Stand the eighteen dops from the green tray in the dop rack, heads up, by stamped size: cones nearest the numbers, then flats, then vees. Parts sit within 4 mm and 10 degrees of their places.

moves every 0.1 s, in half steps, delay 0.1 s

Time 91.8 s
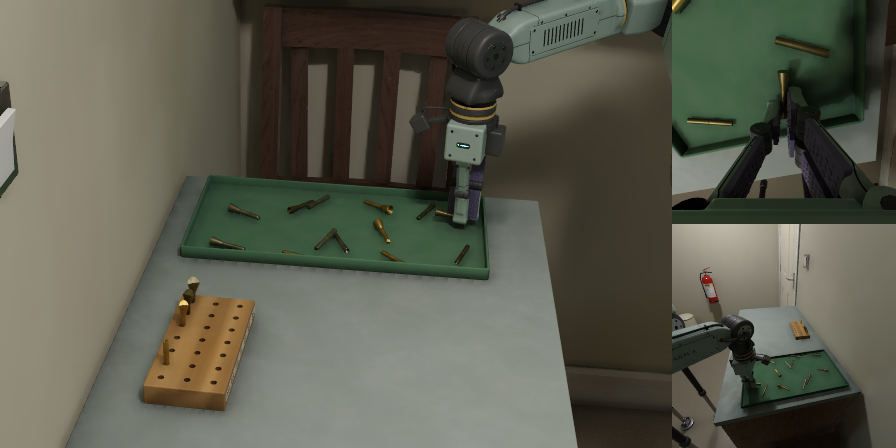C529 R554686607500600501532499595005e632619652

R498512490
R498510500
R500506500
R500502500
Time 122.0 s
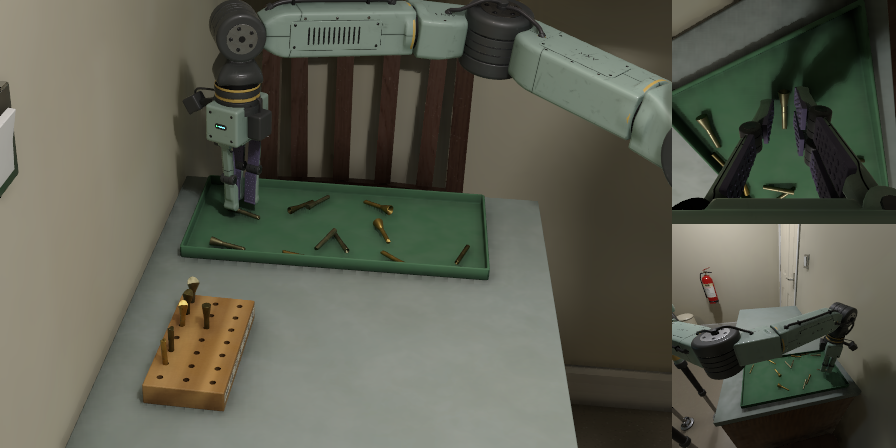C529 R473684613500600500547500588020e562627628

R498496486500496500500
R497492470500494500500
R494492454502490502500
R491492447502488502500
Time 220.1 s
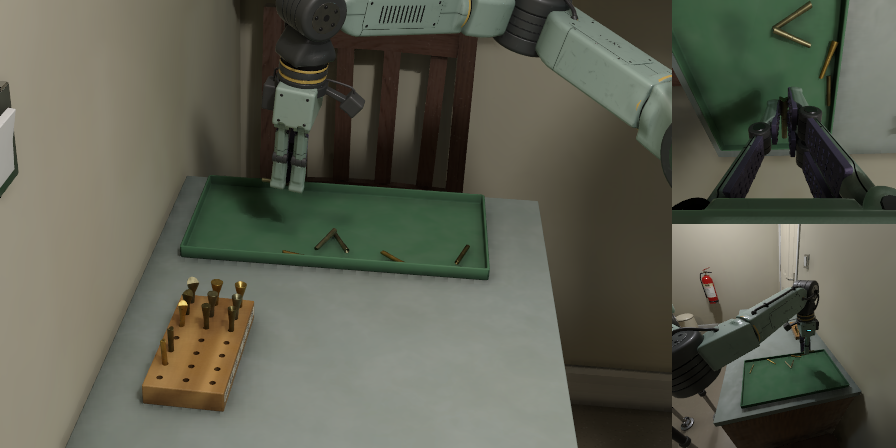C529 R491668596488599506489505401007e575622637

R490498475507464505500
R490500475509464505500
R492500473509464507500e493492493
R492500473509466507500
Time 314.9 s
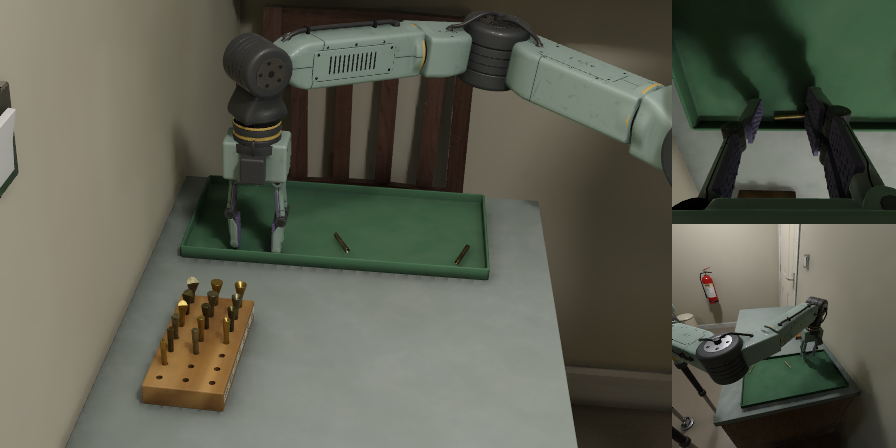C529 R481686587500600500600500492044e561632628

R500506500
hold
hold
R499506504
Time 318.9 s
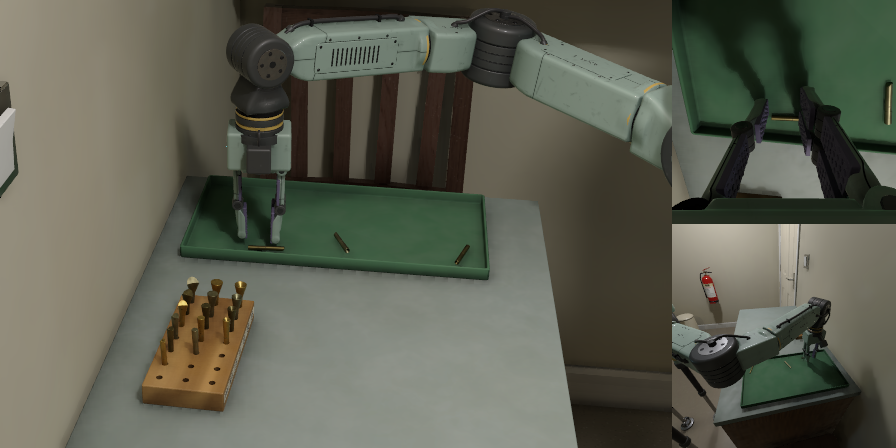C529 R482684592500600500599500511023e564631630

R500498498500464500500
R500498498500464498500
R500498498500464498500
R499500496498464500500e498498498
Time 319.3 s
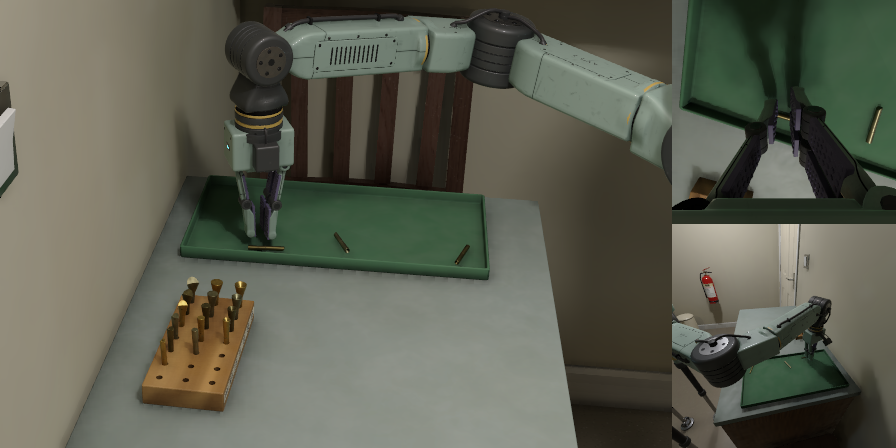C529 R482684592501600500593499538012e563632629

R499500496498462500500e498496498
R499498496500464500500
R499498494500464500500
R499500494500464500500
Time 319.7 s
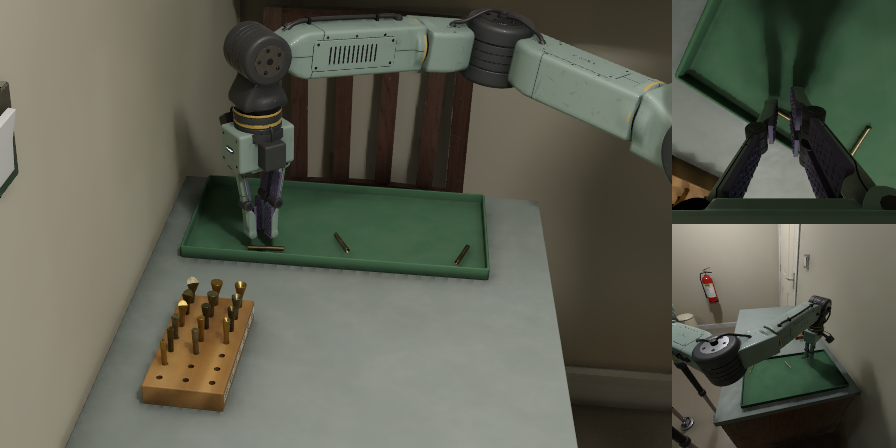C529 R482684590501600499578500562012e563632629

R497500496500464498500
R499498494500464498500
R501498492500464500500e497496496
R501498492500464500500e497496496
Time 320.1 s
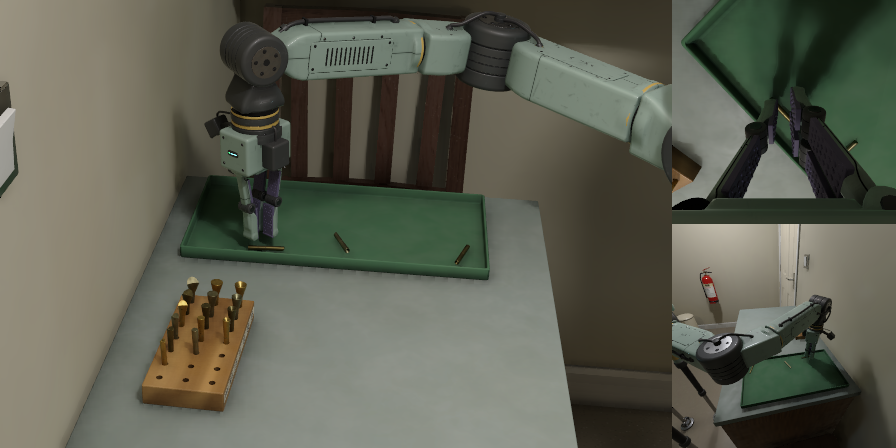C529 R481684589502600500559499581012e562632628

R499498494500464500500e497498496
R499500494498464500500e495500497
R499502494498462498500e497502496
R499500494500462498500
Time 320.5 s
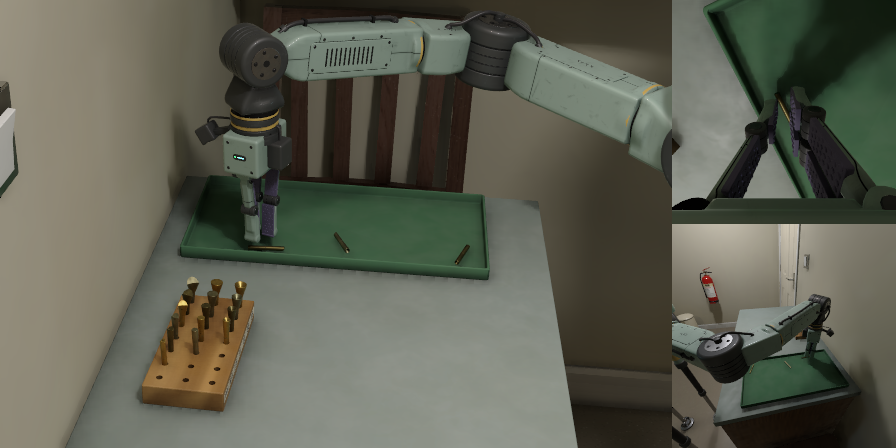C529 R481683588503600499535500594012e561632627

R499502496500464500500
R498500498500464500500
R500502498500466500500
R500502498500472500500
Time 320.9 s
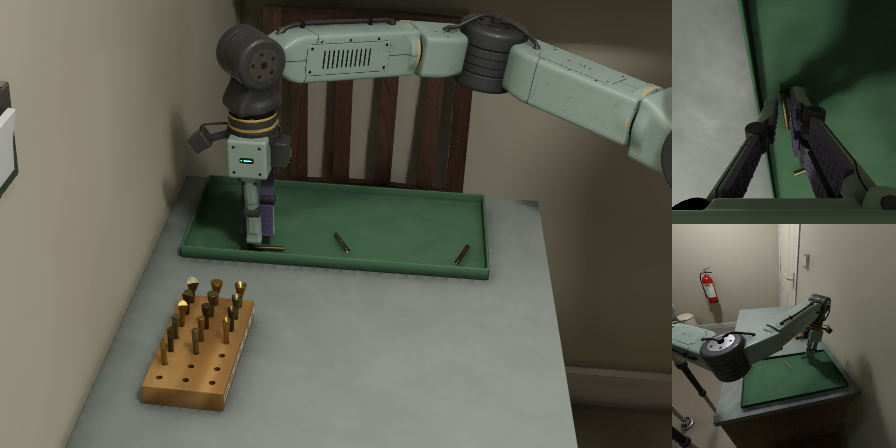C529 R481684587503600500508500600012e560633626

R500504500500482500500
hold
R500502498500498500500
hold
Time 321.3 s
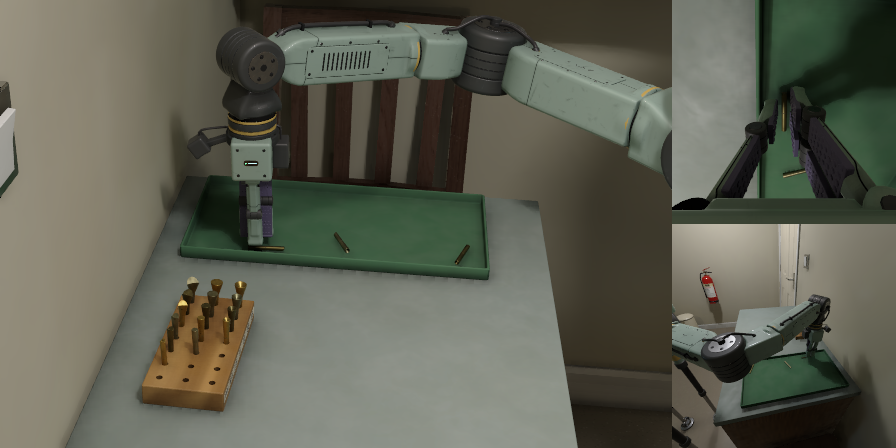C529 R481684587503600500500500600012e560633626

R500500500
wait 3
R500498500
hold
hold
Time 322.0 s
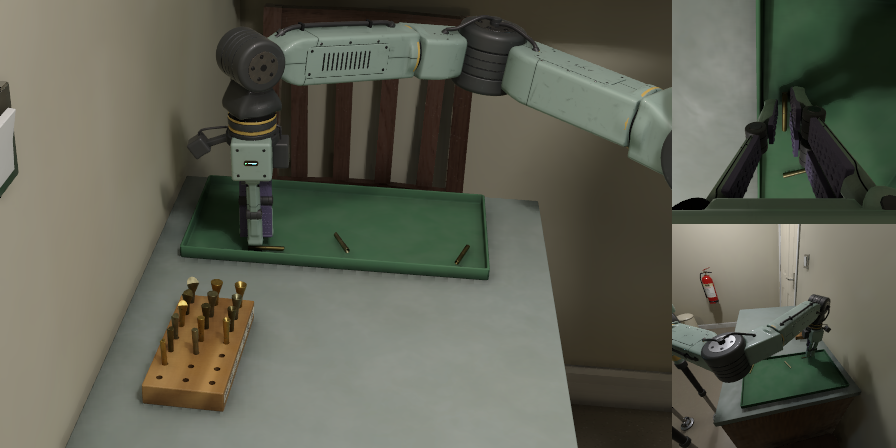C529 R481684587503600500500500600012e560633626

hold
R502512502e503498504
R502522502
R500522502
R500516502
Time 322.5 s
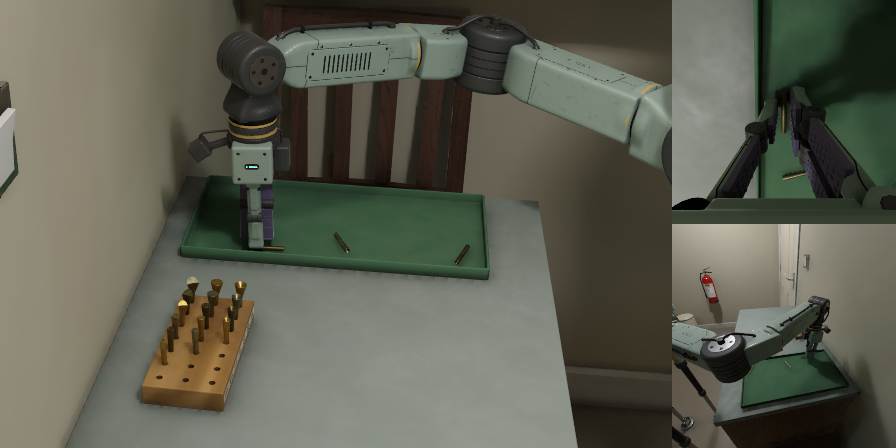C529 R481687587503600500500500600012e560634627

hold
hold
R500500498500500500488
R499500496
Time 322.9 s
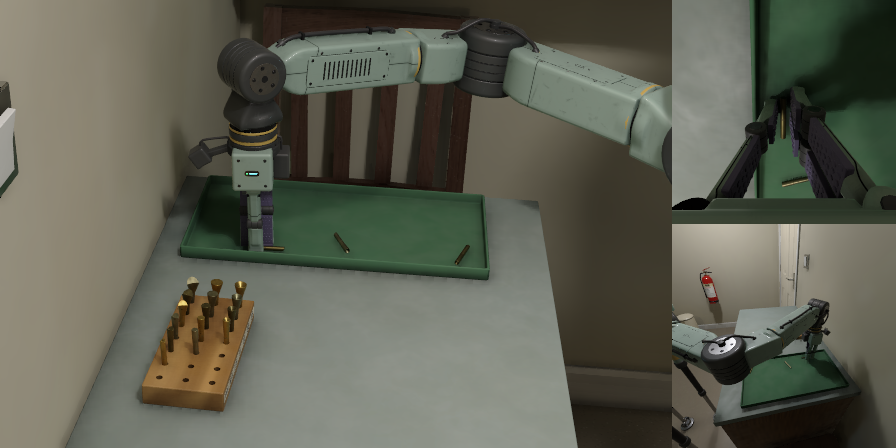C529 R481688587503600501500499600012e560634627

hold
hold
hold
R502474500
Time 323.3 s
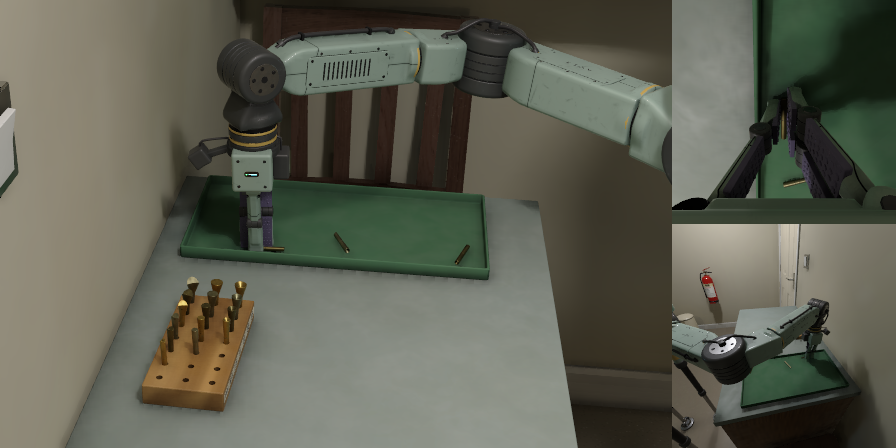C529 R481688587503600501500499600006e560634627

R502446498
R497430484503502506500e497462492
R491430469506504511500e496454487
R488444453511504520500
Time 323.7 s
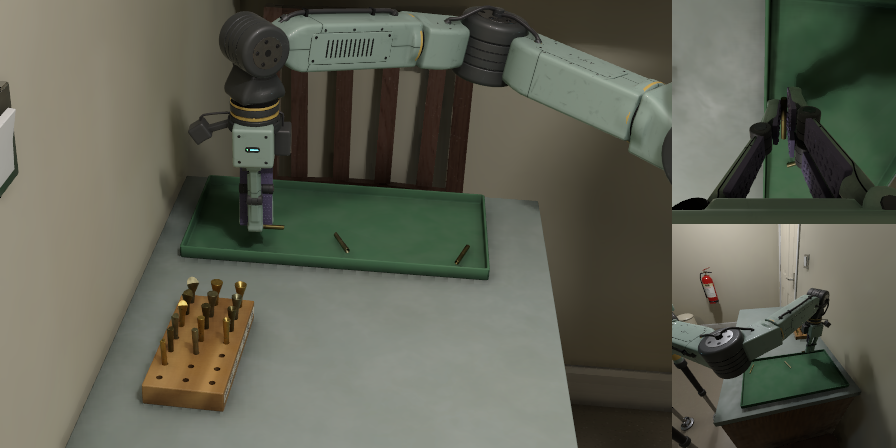C529 R481675584499600503502498600005e560627625

R488458441517504528500
R489472433517504532500
R492482426515504532500
R491490422514502534500e486476476
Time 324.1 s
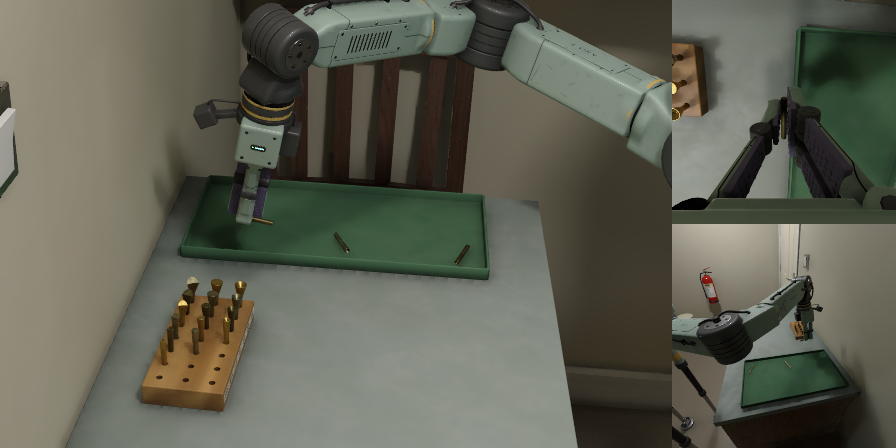C529 R478668570477596515507486599005e558621621

R491494420514502534500e481476469
R491496418514502534500e475480461
R491496418512500535500e473484458
R491496420510500535500e472488456
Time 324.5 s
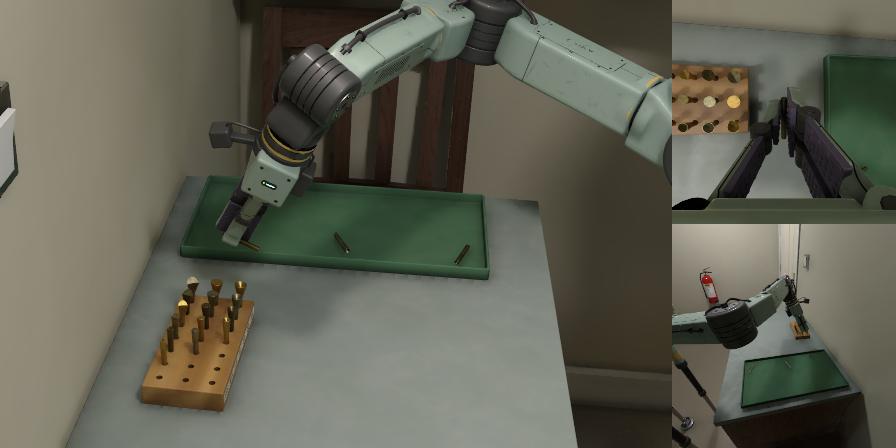C529 R476667552454585525512478597005e553617613

R491494422506500536500e474490452
R489496423506500536500
R490498425504498536500
R491498422502496538500
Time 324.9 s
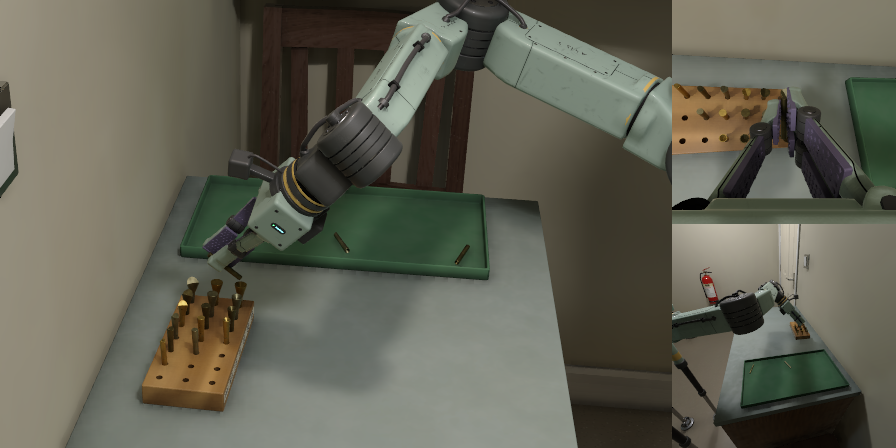C529 R474666535433569528518478596005e547615602

R492500426500496538500
R493500430498496537500
R494500438498496535500
R495500446496494537500
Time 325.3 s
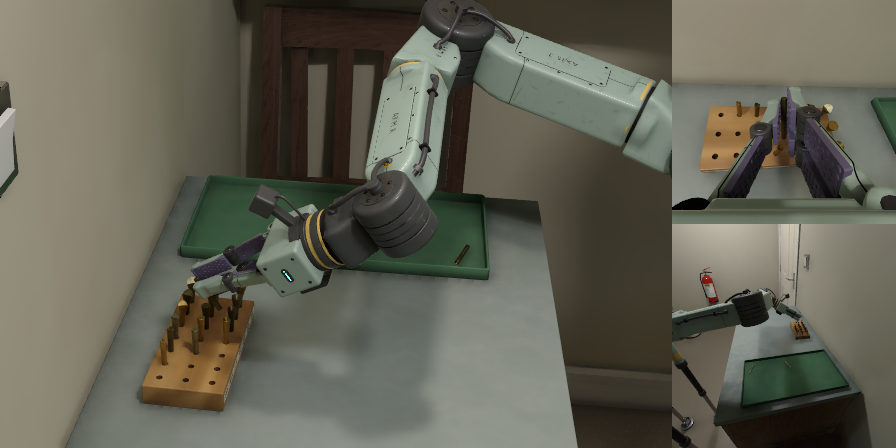C529 R472666520416548526521484596005e541618591

R495502454496494537500e486512462
R494506463494494535500
R495510472494494535500
R496520487494492535500
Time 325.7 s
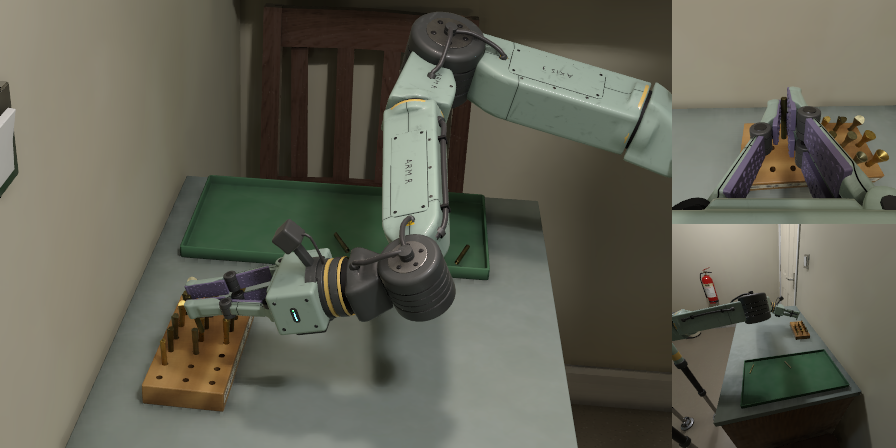C529 R471667512405525521520493598005e539622584

R497526494495490533500
R500524498496494525500
R502522498498496514500
R500518500499498506500
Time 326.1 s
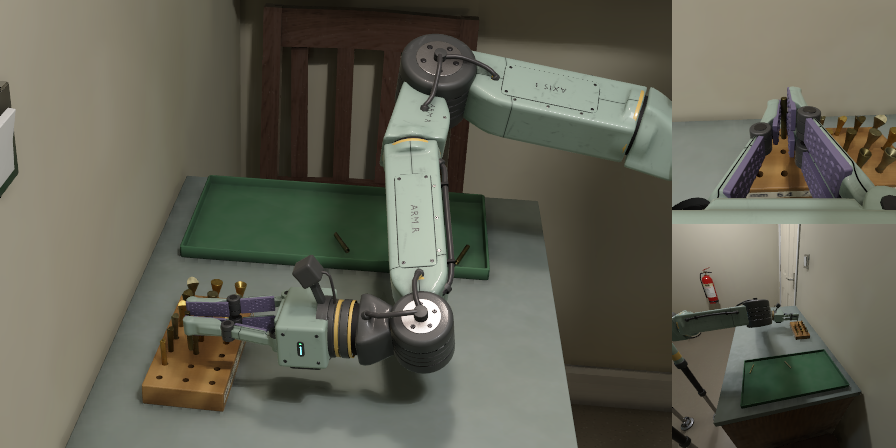C529 R471672511401507515515499599005e537628582

R500516500
R500512500
R500508500
hold
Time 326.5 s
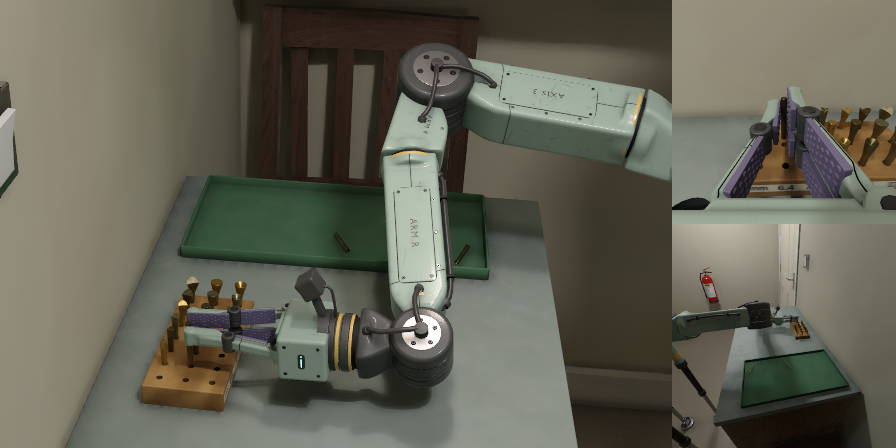C529 R471675511401506515515500599005e537630582

hold
R500500500
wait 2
R500506502
R500510502
hold
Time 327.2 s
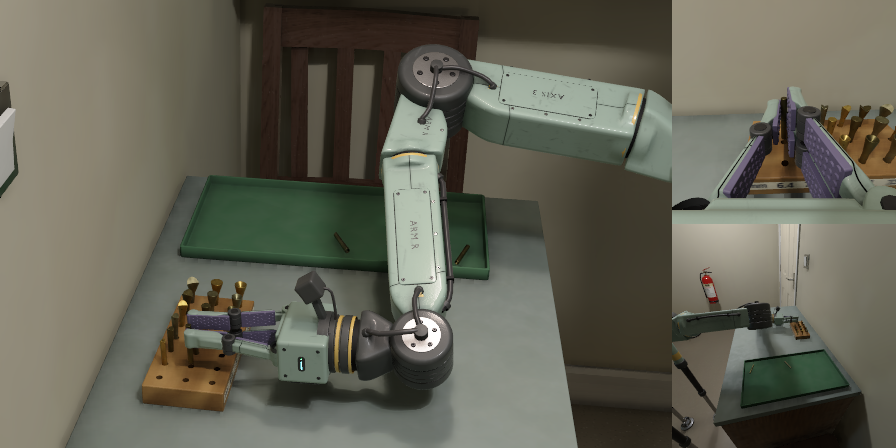C529 R471676511401506515515500599005e537630582

hold
hold
R500500500498500500500
hold
R500502500498500500500
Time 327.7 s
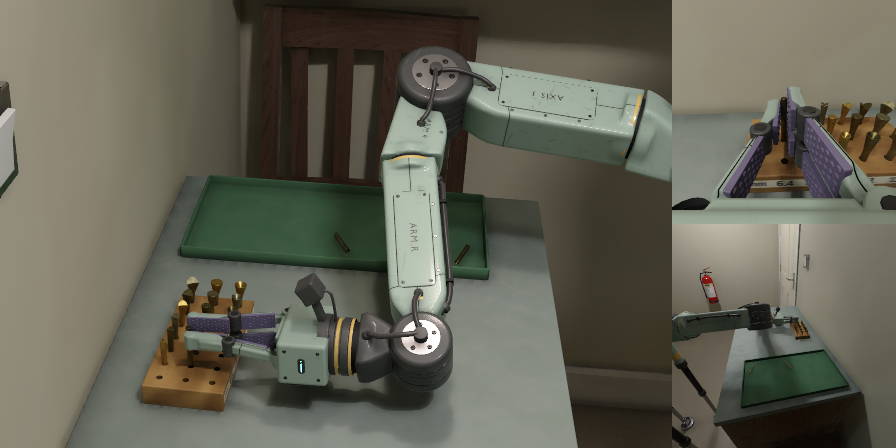C529 R471676511401506515515501599005e537631582

hold
hold
hold
R500506500
R502512500
